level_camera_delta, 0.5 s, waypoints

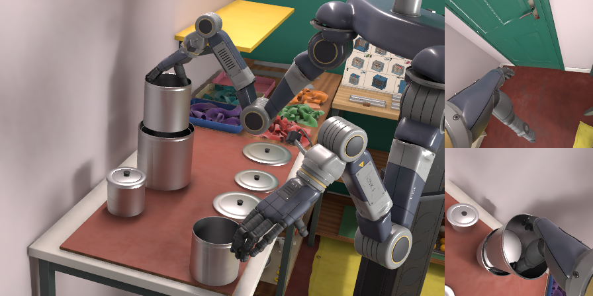R -100 598 1652, 8 100 -1, -98 8 17, 96, tips 10 0 123, 21 116 117, 4 112 120, -12 116 115, -27 112 97. L 147 609 906, 0 100 0, 86 0 50, 96, tips 15 29 113, 21 -123 113, 4 -123 114, -13 -124 111, -29 -119 91. Base. Camera 910, 4 42 91, 100 -9 0

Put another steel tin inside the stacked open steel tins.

R502502506501500500500t505473491i500503499m500508497r499506497l498506495 L500500500t499500500i500500500m500500500r500500500l500499499 B500500500
